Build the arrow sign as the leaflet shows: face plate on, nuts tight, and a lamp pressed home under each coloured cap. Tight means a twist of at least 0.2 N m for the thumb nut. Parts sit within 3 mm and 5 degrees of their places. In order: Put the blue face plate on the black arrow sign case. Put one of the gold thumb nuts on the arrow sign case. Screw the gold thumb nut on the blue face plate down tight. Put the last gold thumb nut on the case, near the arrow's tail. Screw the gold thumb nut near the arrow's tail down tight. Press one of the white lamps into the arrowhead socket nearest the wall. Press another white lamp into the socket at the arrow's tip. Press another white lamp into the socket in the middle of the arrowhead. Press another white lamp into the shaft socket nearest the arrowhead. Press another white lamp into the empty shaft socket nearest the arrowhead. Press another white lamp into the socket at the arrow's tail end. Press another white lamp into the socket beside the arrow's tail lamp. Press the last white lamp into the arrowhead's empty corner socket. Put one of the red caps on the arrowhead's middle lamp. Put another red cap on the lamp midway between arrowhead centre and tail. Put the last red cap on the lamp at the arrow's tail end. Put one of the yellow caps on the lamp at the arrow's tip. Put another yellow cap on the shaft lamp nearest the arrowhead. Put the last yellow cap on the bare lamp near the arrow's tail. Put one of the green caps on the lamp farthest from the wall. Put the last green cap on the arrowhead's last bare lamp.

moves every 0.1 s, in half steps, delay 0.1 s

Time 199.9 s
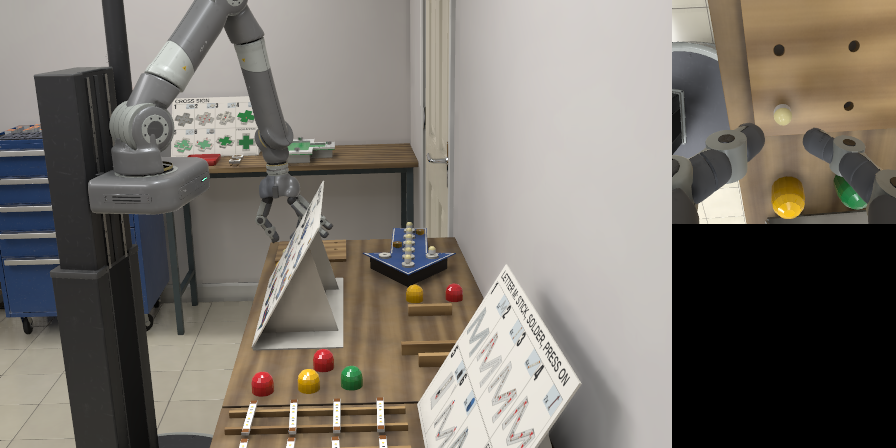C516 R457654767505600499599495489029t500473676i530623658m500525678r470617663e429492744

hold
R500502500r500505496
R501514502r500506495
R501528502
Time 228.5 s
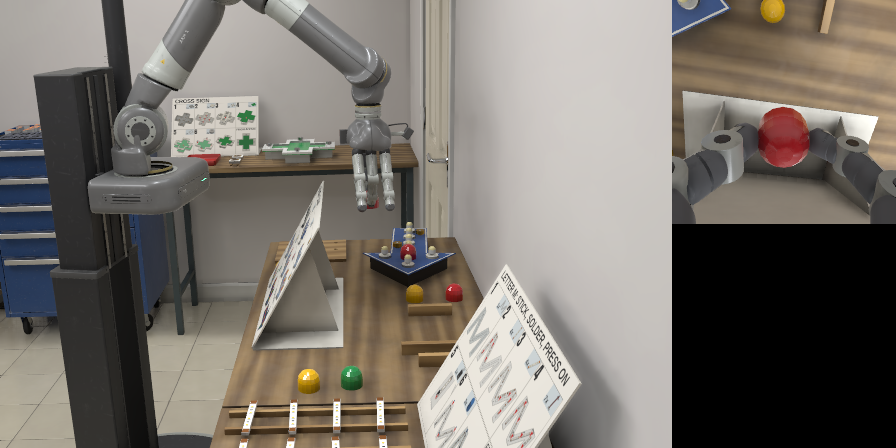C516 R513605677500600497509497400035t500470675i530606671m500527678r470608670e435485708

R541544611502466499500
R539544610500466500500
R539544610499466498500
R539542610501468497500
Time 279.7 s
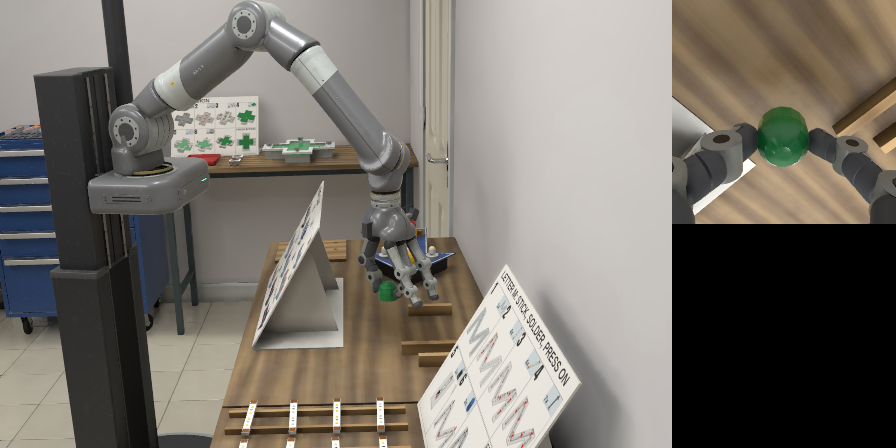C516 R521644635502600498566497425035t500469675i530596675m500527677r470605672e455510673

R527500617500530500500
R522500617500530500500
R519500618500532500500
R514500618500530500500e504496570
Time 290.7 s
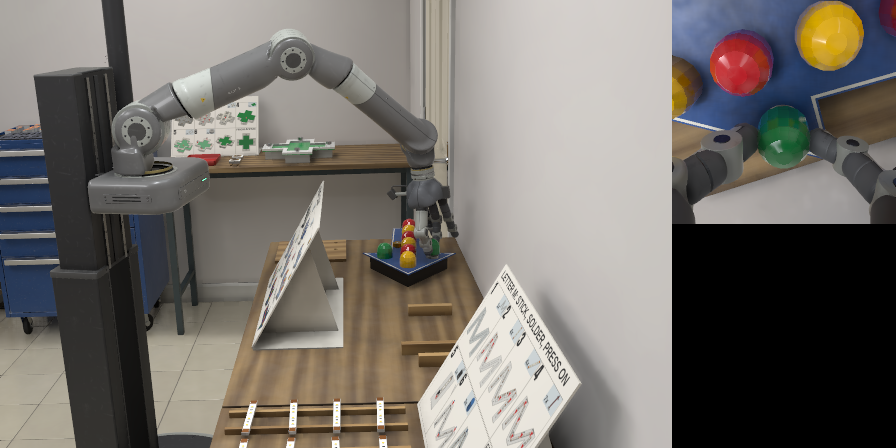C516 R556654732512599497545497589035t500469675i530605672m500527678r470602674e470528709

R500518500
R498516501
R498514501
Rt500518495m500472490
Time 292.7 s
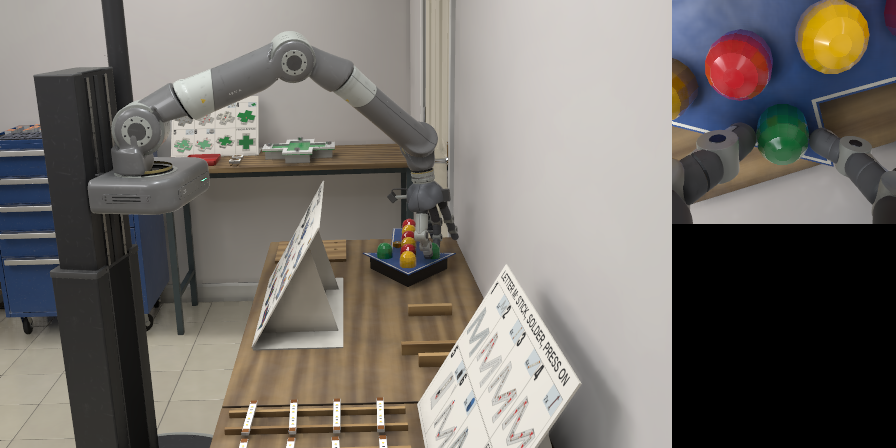C516 R556655732512599497544497590042t500465676i530605672m500531678r470602674e471529709

R500456500t500493500i500510493r500511492
R500434500501500502500i500510492r500510493
R497424499502500506500i500510492r500512491
R497418497501500508500i500509492r500510492
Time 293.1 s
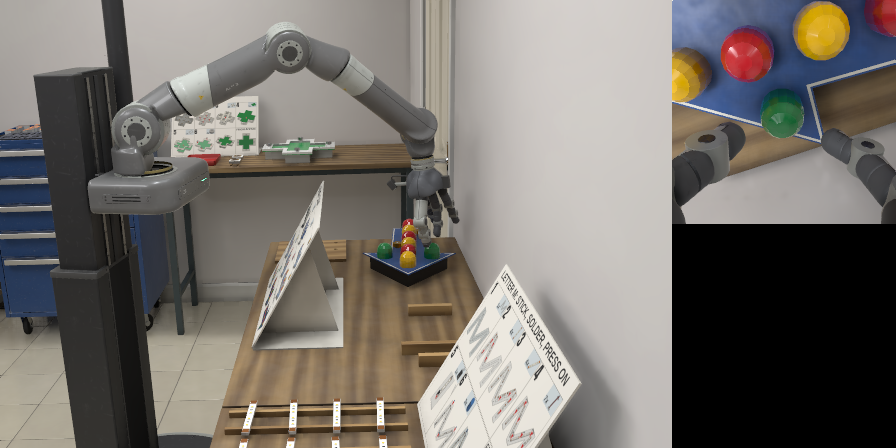C516 R556644732512599498544497590059t500458676i530616664m500540678r470616664e469524708

R490416498500502511500
R472420495501502513500i500503497r500504496
R453430492504500514500r500502498
R450456489502500510500i500501499
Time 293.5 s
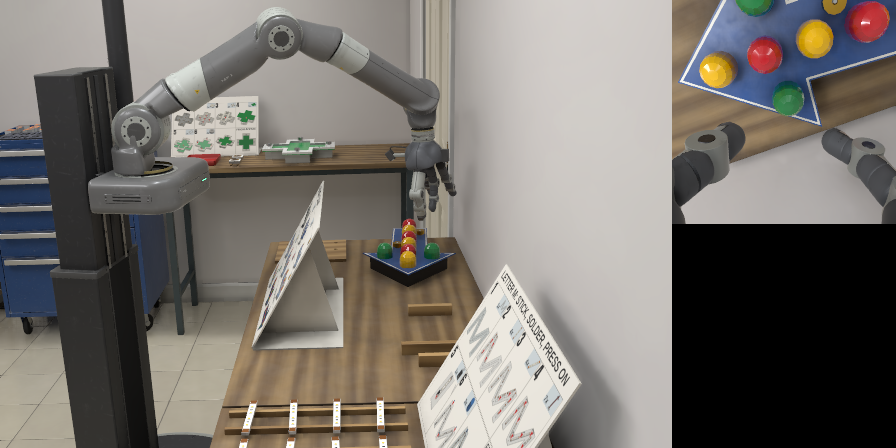C516 R551626731504600499544499590060t500458676i530624657m500540678r470623659e464515706

R457480490501502506500r500504497
R474496496
R491500500500500504500r500502498
hold
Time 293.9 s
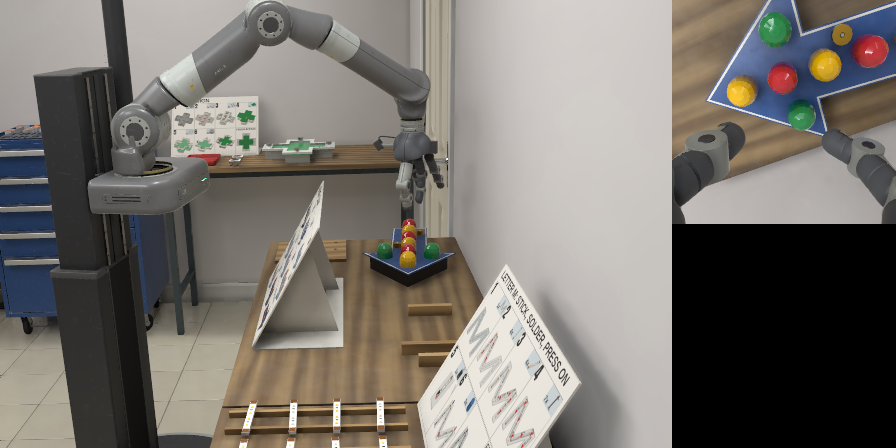C516 R544622730501600500545500589060t500458676i530624657m500540678r470625657e459507704

hold
R500500500500500500500
hold
hold
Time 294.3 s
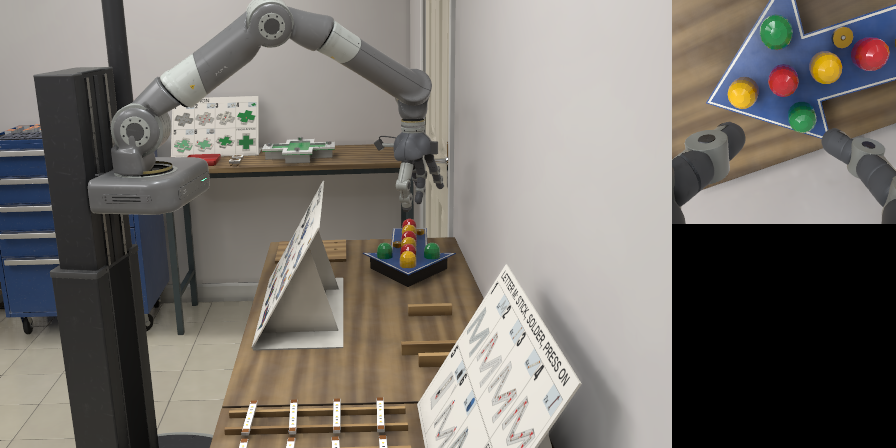C516 R544622730500600500545500589060t500458676i530624657m500540678r470625657e459508704

hold
hold
hold
hold
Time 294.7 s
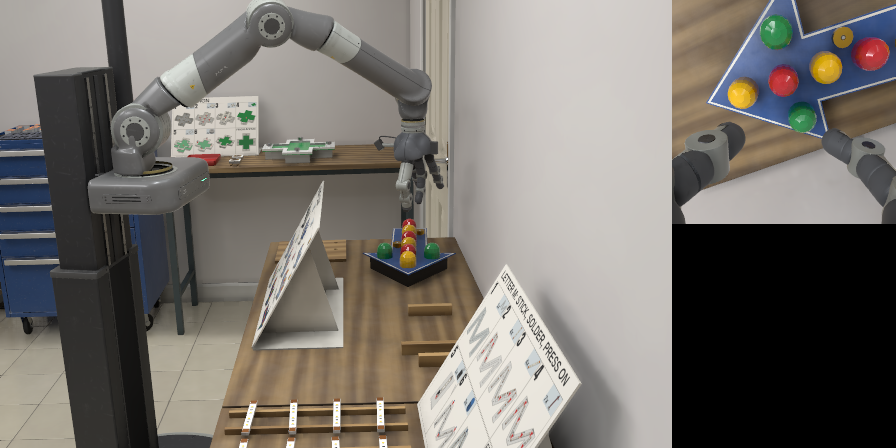C516 R544622730500600500545500589060t500458676i530624657m500540678r470625657e459508704

hold
hold
hold
hold
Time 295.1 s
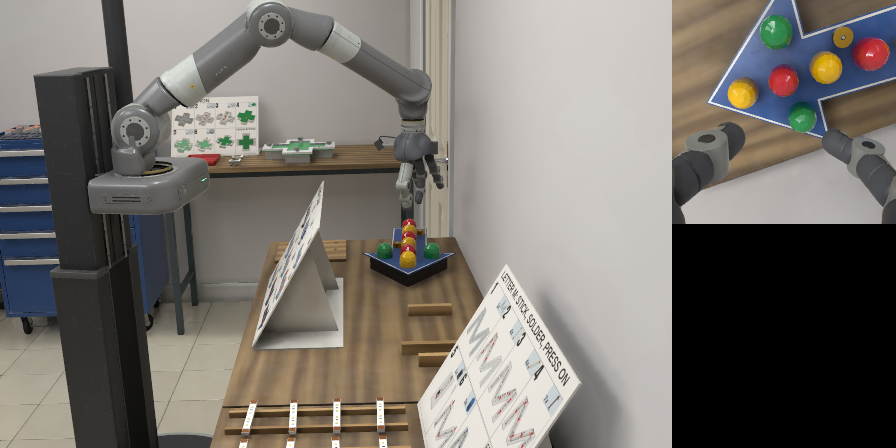C516 R544622730500600500545500589060t500458676i530624657m500540678r470625657e459508704

done
